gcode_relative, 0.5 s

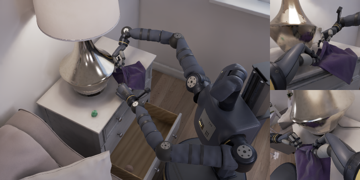R 408 -552 803, -13 77 -63, 99 6 -13, 0, tips 18 43 123, 25 52 126, 6 46 124, -12 103 122, -22 42 51. L 420 -430 760, -20 -75 -63, -60 60 -52, 0, tips 14 -42 126, 25 -48 125, 6 -52 127, -10 -43 56, -22 -42 51. Camera 692 661 2007, -19 -63 -75, -96 28 1

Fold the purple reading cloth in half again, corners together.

T1 G91 G1 X17.3 Y13.5 Z-11.3 A-0.4 B-0.4 C-0.2 S0.0
